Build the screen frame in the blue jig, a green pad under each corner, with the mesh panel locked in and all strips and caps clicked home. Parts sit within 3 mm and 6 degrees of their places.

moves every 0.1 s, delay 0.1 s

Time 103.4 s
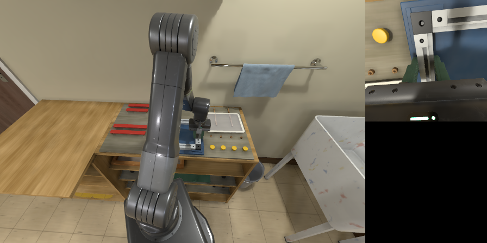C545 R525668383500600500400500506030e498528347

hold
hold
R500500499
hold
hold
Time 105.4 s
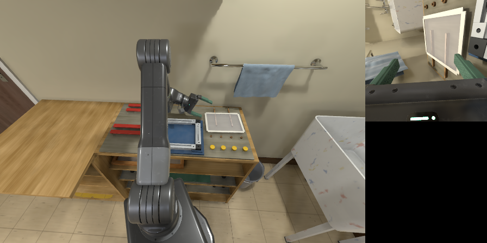C545 R539646420593536495464593502110e480547370

R504516512500500489500
R501514503499499496500
R500507498
hold
hold
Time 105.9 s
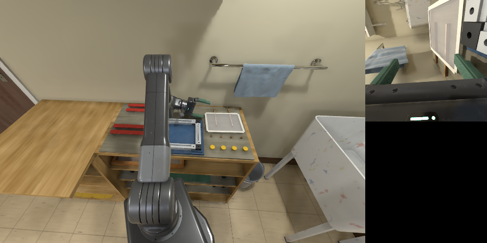C545 R540652425597523495477597501110e480562380

hold
R500506499
R501512499
R503511499
R504507498
R505504498
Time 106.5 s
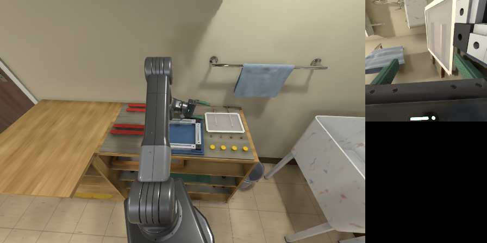C545 R541656425597523495478597501110e481565382

R505502499
R506500499
R506499498
R506499498
R505500499501500499460
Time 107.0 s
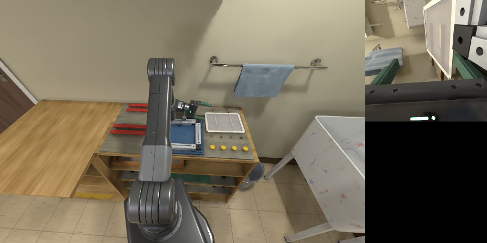C545 R544658424597523495477597501110e483566382

R503500499501500499460
R501500499500500500460
hold
R500499499500500500460
R499498499500500500460
